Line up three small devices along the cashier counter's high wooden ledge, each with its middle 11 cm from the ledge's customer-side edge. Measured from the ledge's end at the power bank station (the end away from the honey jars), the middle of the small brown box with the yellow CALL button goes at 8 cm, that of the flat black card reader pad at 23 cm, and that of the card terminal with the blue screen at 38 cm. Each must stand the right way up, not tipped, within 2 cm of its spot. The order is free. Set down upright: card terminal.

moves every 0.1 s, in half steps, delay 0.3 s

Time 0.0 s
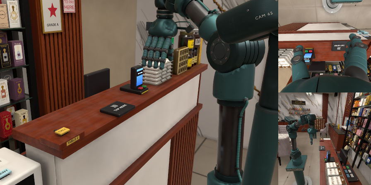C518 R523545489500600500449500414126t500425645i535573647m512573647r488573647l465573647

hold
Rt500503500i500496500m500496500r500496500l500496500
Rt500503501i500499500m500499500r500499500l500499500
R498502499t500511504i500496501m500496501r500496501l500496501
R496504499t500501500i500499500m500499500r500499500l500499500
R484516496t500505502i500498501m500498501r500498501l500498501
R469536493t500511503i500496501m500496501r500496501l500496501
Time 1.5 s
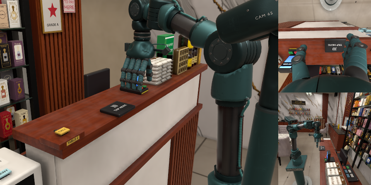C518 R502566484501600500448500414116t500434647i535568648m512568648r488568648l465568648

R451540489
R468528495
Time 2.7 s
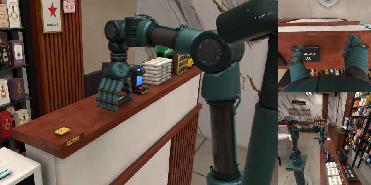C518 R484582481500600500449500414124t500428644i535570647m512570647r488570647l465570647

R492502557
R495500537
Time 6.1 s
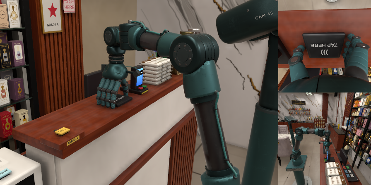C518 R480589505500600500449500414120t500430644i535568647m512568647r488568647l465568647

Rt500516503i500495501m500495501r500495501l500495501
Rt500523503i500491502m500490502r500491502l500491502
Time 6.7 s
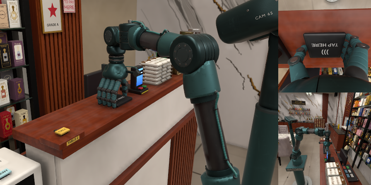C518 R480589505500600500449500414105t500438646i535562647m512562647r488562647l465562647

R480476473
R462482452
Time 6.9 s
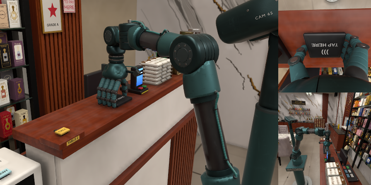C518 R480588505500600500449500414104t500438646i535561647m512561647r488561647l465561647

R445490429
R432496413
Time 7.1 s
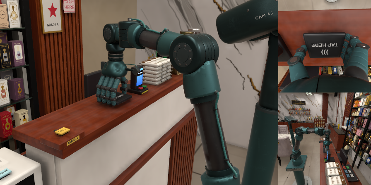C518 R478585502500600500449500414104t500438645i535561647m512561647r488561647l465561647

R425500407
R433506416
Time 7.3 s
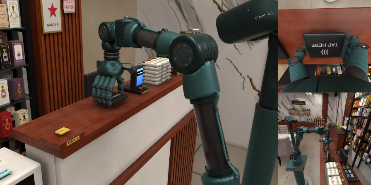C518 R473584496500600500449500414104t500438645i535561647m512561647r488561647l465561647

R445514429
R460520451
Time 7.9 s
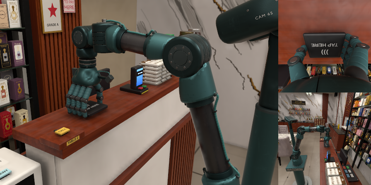C518 R457588475500600500448501414104t500438645i535561647m512561647r488561647l465561647

hold
hold
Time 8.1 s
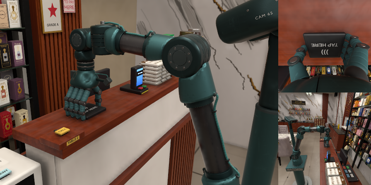C518 R456589474500600500449500414104t500438645i535561647m512561647r488561647l465561647

Rt500517501i500493501m500493501r500493501l500493501
R500502500t500506501i500497501m500497501r500498501l500498501
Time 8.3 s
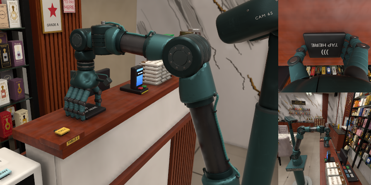C518 R456589474500600500449500414104t500438645i535561647m512561647r488561647l465561647

Rt500499500i500501500m500501500r500501500l500501500
hold
Rt500499500i500501500m500501500r500501500l500501500
R500500500i500501500m500501500r500501500l500501500
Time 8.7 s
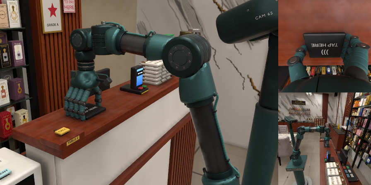C518 R456589474500600500449500414107t500436645i535562647m512562647r488562647l465562647

R500490500t500498500i500503500m500503500r500503500l500503500
R499474497t500493500i500506500m500507500r500507500l500507500
R498452489t500492500i500506500l500506500
R497440473t500494500
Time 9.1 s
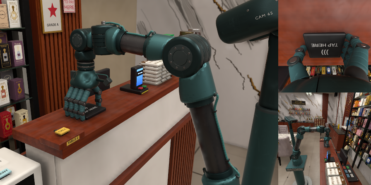C518 R456589474500600500449500414109t500436645i535563647m512563647r488563647l465563647

R493450449
R489470426
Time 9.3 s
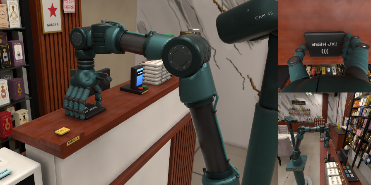C518 R456586474500600500449500414117t500432645i535567647m512568647r488568647l465568647

R486486410
R487494402
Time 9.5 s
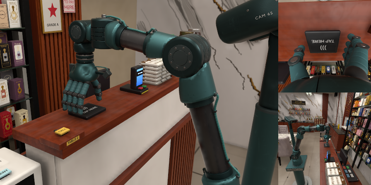C518 R455579471500600500448500414123t500428645i535570647m512570647r488570647l465570647

R486500399
R484502398
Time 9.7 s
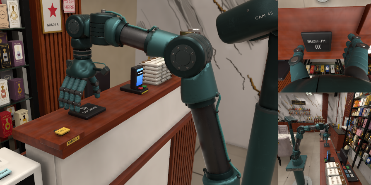C518 R454577462500600500448500414124t500428645i535570647m512570647r488570647l465570647

R486500399
R487500402500498500500
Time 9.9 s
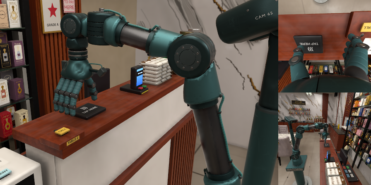C518 R453576452500600500448500414124t500428645i535570647m512570647r488570647l465570647

R487500412
R488502428
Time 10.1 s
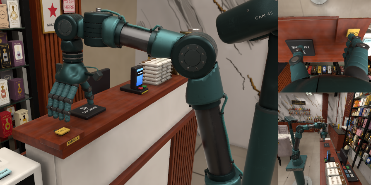C518 R451577444500600500448500414124t500428645i535570647m512570647r488570647l465570647

R493508449
R496514469
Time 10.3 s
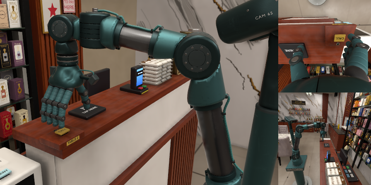C518 R450576434500600500449500414124t500427645i535570647m512570647r488570647l465570647

R498512487
hold
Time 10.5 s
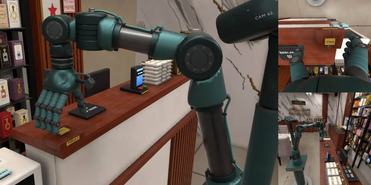C518 R449577426500600500449500414124t500427645i535570647m512570647r488570647l465570647

hold
R500498500
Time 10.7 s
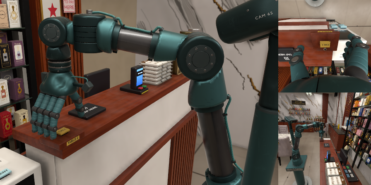C518 R448578422500600500449500414124t500427645i535570647m512570647r488570647l465570647

hold
R497506501t500503500i500497500m500497500r500497500l500497500
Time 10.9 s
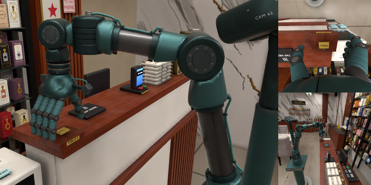C518 R448579422500600500449500414124t500427645i535570647m512570647r488570647l465570647

R494518506t500502501i500499500m500499500r500499500l500499500
R493532508t500510503i500496501m500496501r500497501l500497501
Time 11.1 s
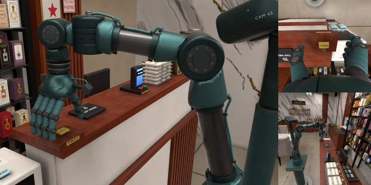C518 R448578422500600500449500414124t500427645i535570647m512570647r488570647l465570647

R495542509t500501500i500498500m500498500r500498500l500498500
R496540505t500503500m500499500r500499500l500499500
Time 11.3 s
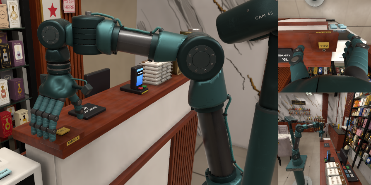C518 R448580422500600500449500414120t500429645i535568647m512568647r488568647l465568647

R499530502t500511502i500496501m500496501r500496501l500496501
R500518500t500499498i500500499m500500499r500500499l500500499
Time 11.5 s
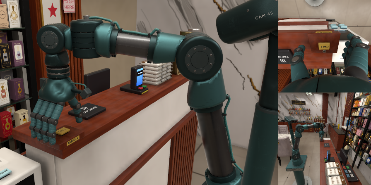C518 R447583423500600500449500414117t500432646i535567647m512567647r488568647l465568647

Rt500502500i500498500m500499500r500499500l500499500
Rt500509501i500496500m500496500r500496500l500496500
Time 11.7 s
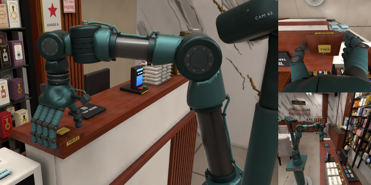C518 R447587424500600500449500414115t500433646i535565647m512566647r488566647l465566647

R500500500t500496499i500502500m500501500r500501500l500501500
Rt500495498
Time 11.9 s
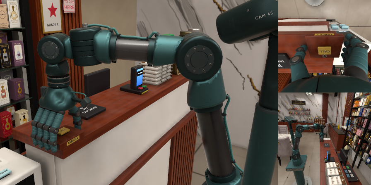C518 R447588424500600500449500414111t500435646i535564647m512565647r488565647l465565647

Rt500496497i500499499m500500499r500500499l500500499
Rt500502498i500494499m500495499r500495499l500495499
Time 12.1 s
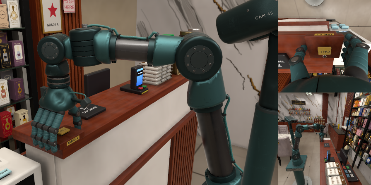C518 R447588424500600500449500414107t500438647i535563647m512563647r488564647l465563647

Rt500507500i500490500m500491500r500492500l500492500
Rt500510500i500495500m500490500r500490500l500490500
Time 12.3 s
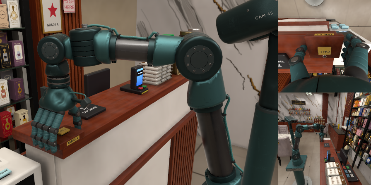C518 R447588424500600500449500414112t500434645i535565647m512565647r488565647l465565647

Rt500509500i500494500m500495500r500495500l500495500
Ri500499500m500495500r500495500l500495500
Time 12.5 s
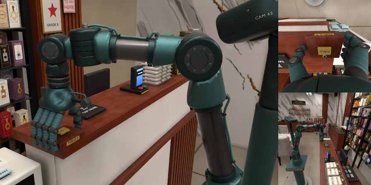C518 R447588424500600500449500414105t500437644i535559646m512560646r488560647l465560647

Rt500500501i500499500m500498500r500499500l500499500
Rt500509502i500495501m500494501r500495501l500495501
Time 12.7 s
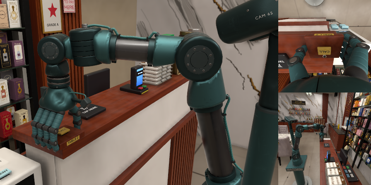C518 R447589424500600500449500414097t500441645i535556646m512556647r488556647l465556647

Rt500519502i500491501m500491501r500492501l500492501
Rt500523501i500491501m500491501r500491501l500491501
R500498500t500525500i500489500m500488500r500489500l500489500
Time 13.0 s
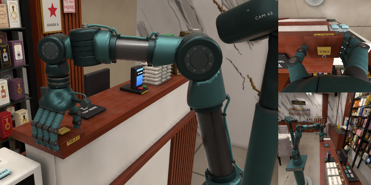C518 R447588424500600500449500414097t500440645i535556647m512555647r488555647l465555647

R500488500
R499478504i500489500
R491474518t500524500
R481478534t500522500i500491500m500490500r500491500l500491500
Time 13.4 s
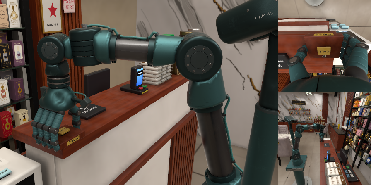C518 R447588424500600500449500414094t500441645i535554647m512554647r488554647l465554647

R469490555t500521500m500491500r500492500l500492500
R463500567t500520501i500492501
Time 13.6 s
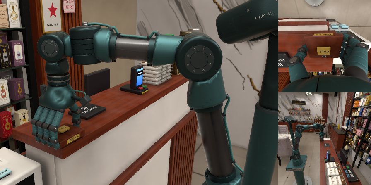C518 R447586424500600500449500414094t500441645i535554647m512554647r488553647l465553647

R460512568500502500500t500518501m500492500r500493500l500493500
R470516553t500517501i500493500
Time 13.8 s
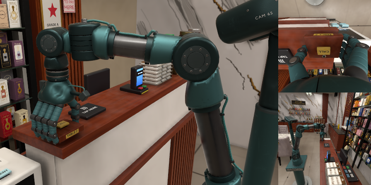C518 R445584427500600500449500414094t500441645i535554647m512553647r488553647l465553647

R481520536t500516501i500494500m500493500r500494500l500494500
R491518518t500515502m500493501r500494501l500494501
